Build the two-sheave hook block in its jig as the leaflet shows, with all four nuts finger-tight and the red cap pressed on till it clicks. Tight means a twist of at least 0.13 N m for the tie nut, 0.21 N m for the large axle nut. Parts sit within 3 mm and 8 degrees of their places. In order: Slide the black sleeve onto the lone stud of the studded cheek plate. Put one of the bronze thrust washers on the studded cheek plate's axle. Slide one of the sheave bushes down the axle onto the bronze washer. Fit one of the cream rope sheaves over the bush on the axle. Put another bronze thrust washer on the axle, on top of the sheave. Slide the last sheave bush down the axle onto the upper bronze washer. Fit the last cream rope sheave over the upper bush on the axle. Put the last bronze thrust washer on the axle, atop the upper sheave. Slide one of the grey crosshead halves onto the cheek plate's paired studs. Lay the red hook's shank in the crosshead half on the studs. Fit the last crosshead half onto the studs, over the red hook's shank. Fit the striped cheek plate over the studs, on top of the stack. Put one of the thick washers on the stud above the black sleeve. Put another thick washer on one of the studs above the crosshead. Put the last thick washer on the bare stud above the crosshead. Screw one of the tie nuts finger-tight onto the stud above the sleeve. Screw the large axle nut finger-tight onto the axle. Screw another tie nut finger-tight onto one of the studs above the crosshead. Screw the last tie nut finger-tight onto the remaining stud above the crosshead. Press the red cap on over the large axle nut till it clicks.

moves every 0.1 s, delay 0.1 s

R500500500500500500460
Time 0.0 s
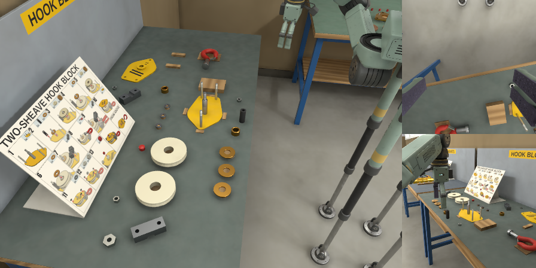C543 R586637535500600500459500409120e658615573

R496501495500503500460e500491497
R489503487500509500460e500476492
R481506476500516500460e492468489
R473509467500522500460e476473491
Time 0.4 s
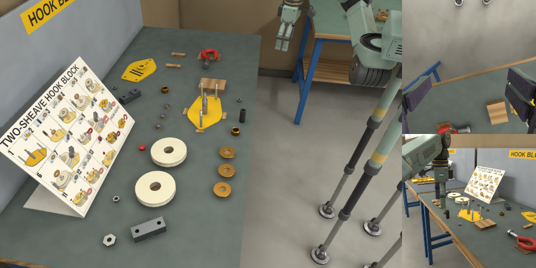C543 R583637531500600500451500413104e658610571

R468511461500526500460e465475490
R465511459500528501460e456482491
R466511458500528501460e447497495
R465511457499528501466e441505494
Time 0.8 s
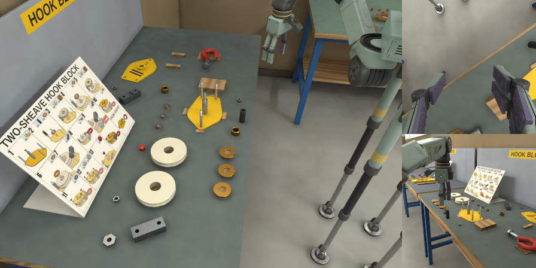C543 R569642515501600501422501437068e644599566

R464512457499528501500e441507490
R464512457500529501500e443505485
R465512456500529501500e444506481
R466511457500528501500e446510479
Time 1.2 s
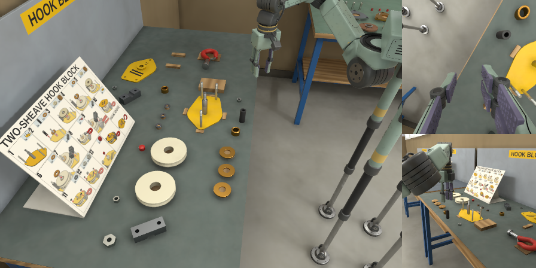C543 R555647497501600501403501474038e619601562

R466512458499528501500e450509476
R468513462499525501500e459505475
R476516471500519501500e467512481
R487518484500511501500e480518493
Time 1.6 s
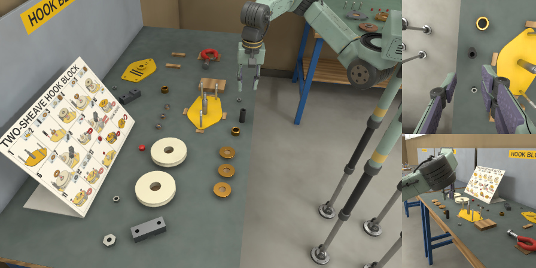C543 R542651482501600500400501508038e598603551

R495515493
R499507498
hold
hold
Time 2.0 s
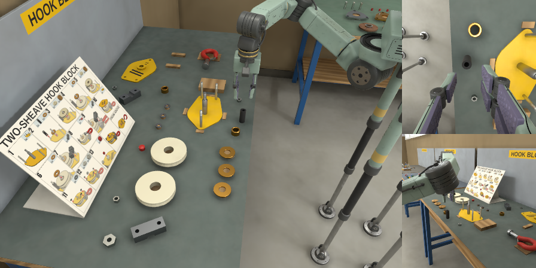C543 R539657477500600500402500518038e592608549

R500508500
R501517499
R502522499
R503521499
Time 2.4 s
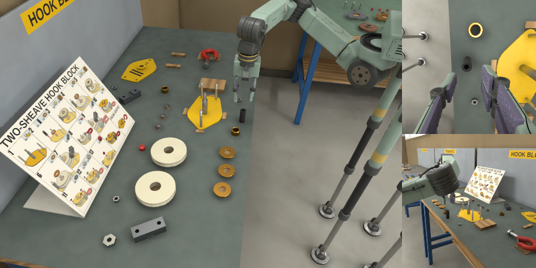C543 R539662477500600500402500518038e592610550

R503521498
R502522498
R501521499
R501519500
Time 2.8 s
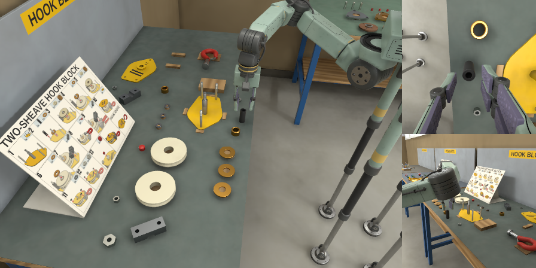C543 R540670477500600500402500518038e591614551

R501517500
R500515500
R500509500
hold
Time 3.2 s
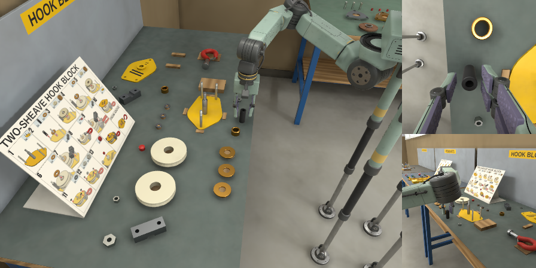C543 R540678477500600500402500518038e590617552

R500500500
R500500500500501500470
hold
hold
hold
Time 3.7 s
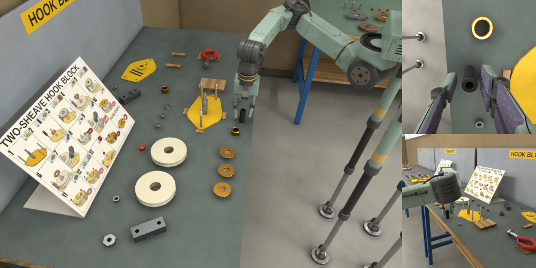C543 R540678477500600500402500519034e590617552

hold
hold
hold
hold
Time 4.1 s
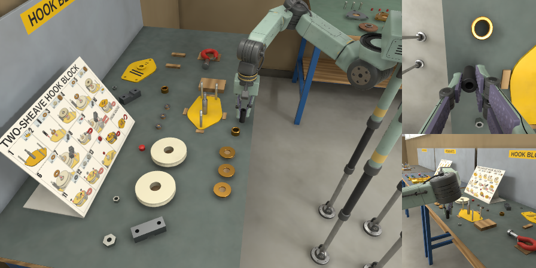C543 R540678477500600500402500519019e590617552

hold
hold
R497489499
R492479498
R479474496
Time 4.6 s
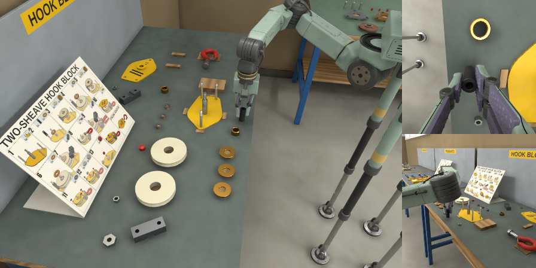C543 R540675476500600500402500519019e590616551

R466474493
R459475490
R457475490
R457476491
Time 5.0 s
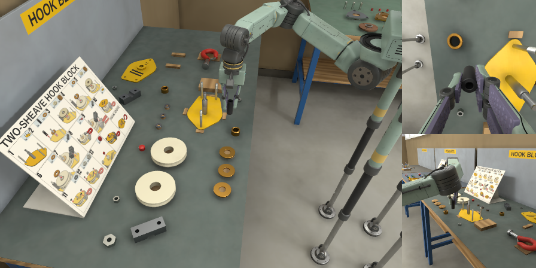C543 R527665474501600500402501519019e584613543

R457477491
R457478490
R460481491
R472493494
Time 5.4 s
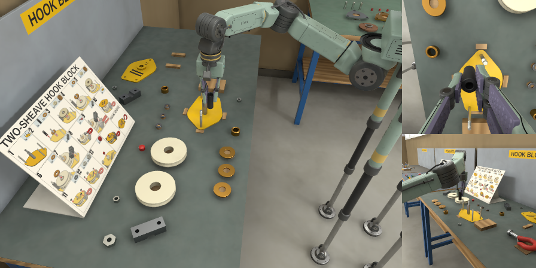C543 R507654469501600500402501519019e575610529

R484506497
R493508500
R498504500500499501500
hold
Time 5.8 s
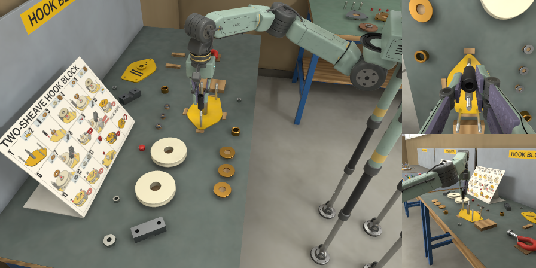C543 R501655468500600500402500519019e571611522

hold
R500504500
R500508499
R500509500
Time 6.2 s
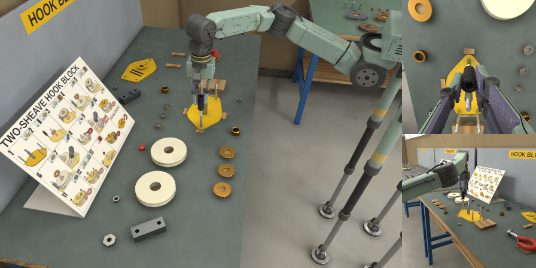C543 R501656468500600500402500518019e571611523

R500507500
hold
hold
hold
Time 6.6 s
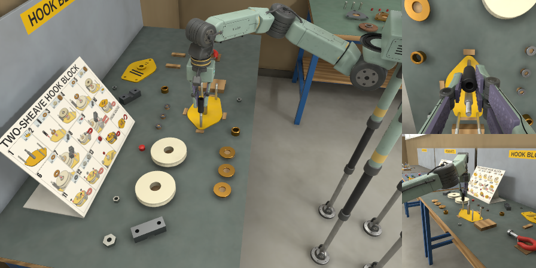C543 R501659468500600500402500518019e571612523

R500508500
R500517500
R500523500
R500524500
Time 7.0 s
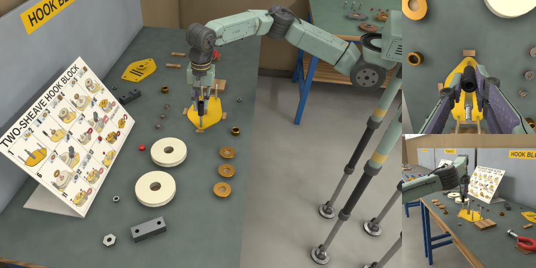C543 R501663468500600500402500518019e571614524

R500525500
R500524500
R500521500
R500516500
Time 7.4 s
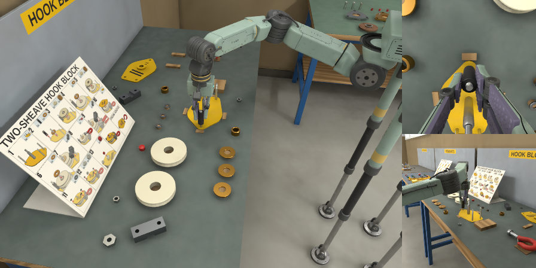C543 R501674468500600500402500518019e570619526

R500509500
R500503500500500500514
R500500500
hold
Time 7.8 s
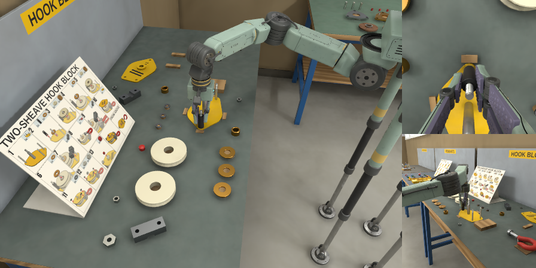C543 R501677468500600500402500518021e570621526

hold
hold
hold
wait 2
R500488500
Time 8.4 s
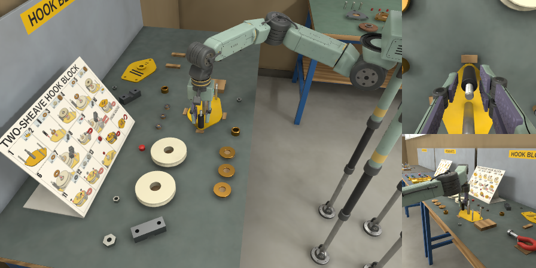C543 R501677468500600500402500518033e570621526

R501474499
R503462495
R508461488500500500536
R516477475
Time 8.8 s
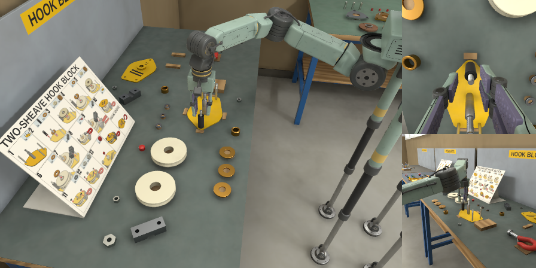C543 R502665466500600500402500518033e570616525

R524497462
R528509455
R528511455
R529511455
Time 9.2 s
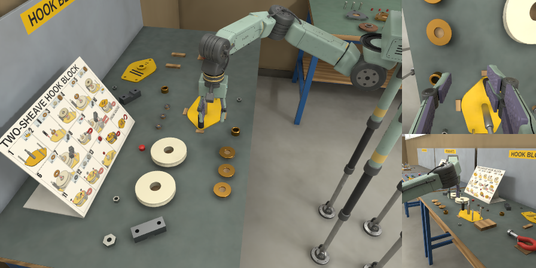C543 R512664451500600500402500518059e569613521

R527514458
R520521468
R514527479
R507526490
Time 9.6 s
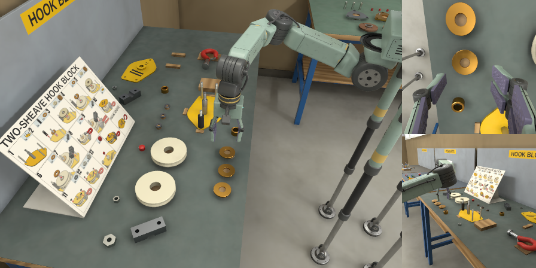C543 R522671435500600501402500518069e566614514

R503522496
R500512499
hold
hold
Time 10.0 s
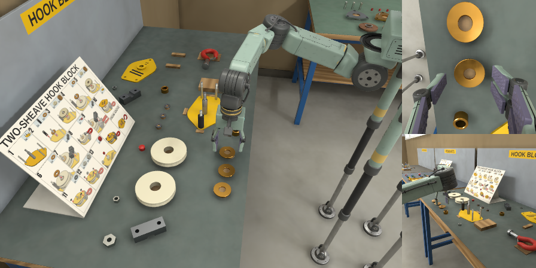C543 R523679433500600500402500518069e565618513

hold
R500505500
R500510500
R499512500
R499510500
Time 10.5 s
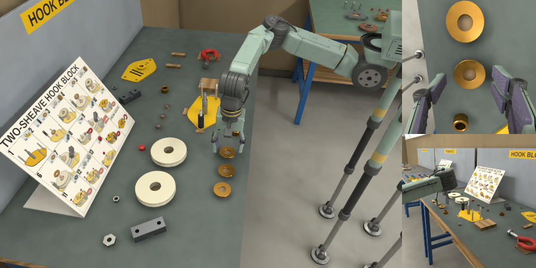C543 R523681433500600500402500518069e565619513

R500506500
hold
hold
R500500501500500500469
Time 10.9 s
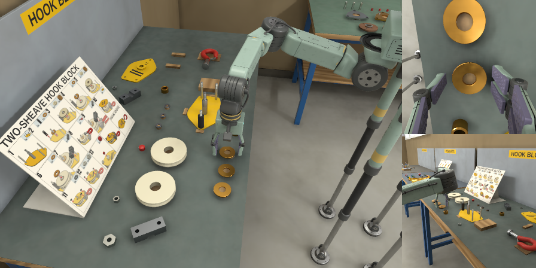C543 R523683433500600500402500518069e564620513

hold
R500500500
hold
hold
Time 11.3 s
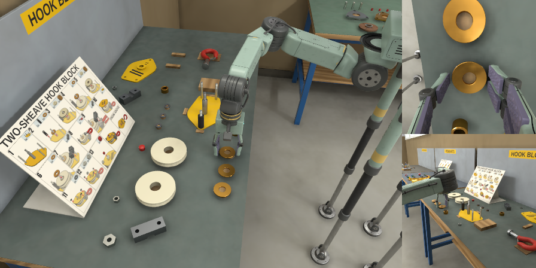C543 R523683433500600500402500518055e564620514

hold
hold
hold
R499489503
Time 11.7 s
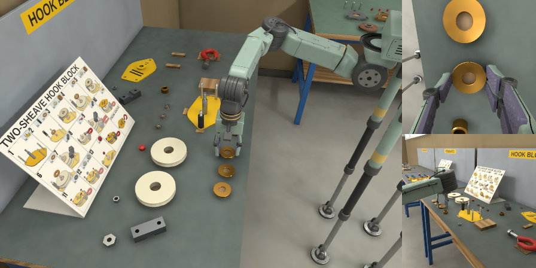C543 R523683433500600500402500518052e564620514

R497478508
R492473522
R489474534
R486475542
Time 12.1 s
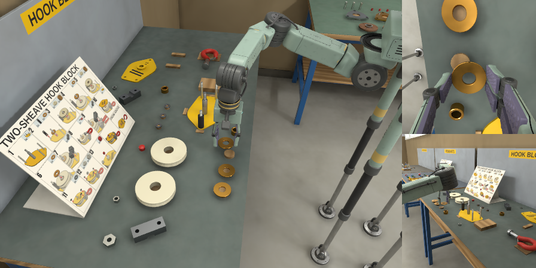C543 R521675440500600500402500518052e566617516

R486477542
R485477544
R485476544
R485477544
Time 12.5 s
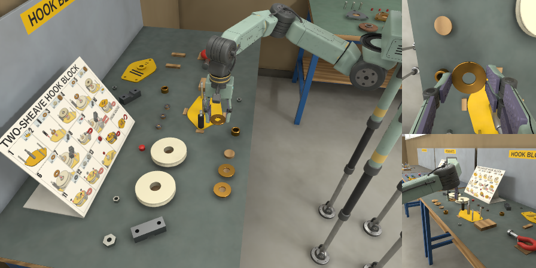C543 R515665458500600500402500518052e572613526

R485477543
R485477544
R486480542
R487491539
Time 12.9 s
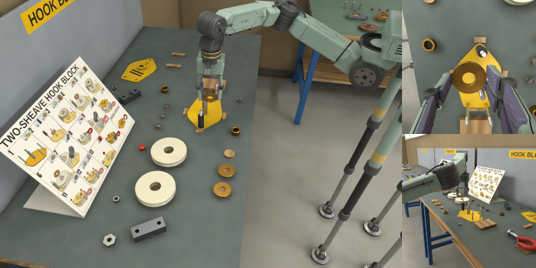C543 R509655476500600500402500518052e577610532

R489505532
R494519519
R498526507
R500525501
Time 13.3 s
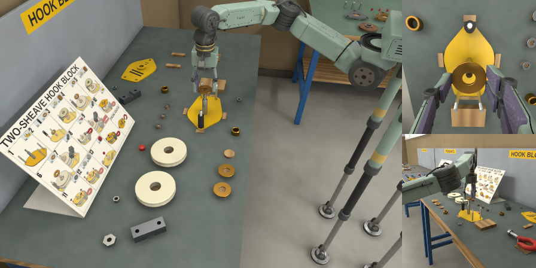C543 R505658488500600500402500518052e579612537

R500520500
R500511500
R500504500
hold
